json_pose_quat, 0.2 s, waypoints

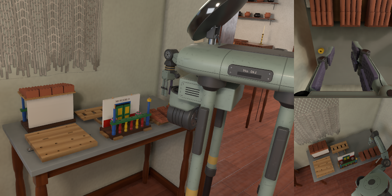R 531 -489 99, 0 1 -100, 34 94 1, 39. Base. Camera -108 941 590, 45 -83 -33, -86 -50 7
{"arm": {"position": [0.531, -0.489, 0.099], "rotation": [0.002, -0.172, -0.985, -0.005], "gripper": 0.039}, "base": [0.000, 0.000, 0.000]}

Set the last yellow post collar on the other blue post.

{"arm": {"position": [0.539, -0.540, 0.070], "rotation": [0.000, -0.172, -0.985, 0.000]}, "base": [-0.001, 0.000, 0.000]}
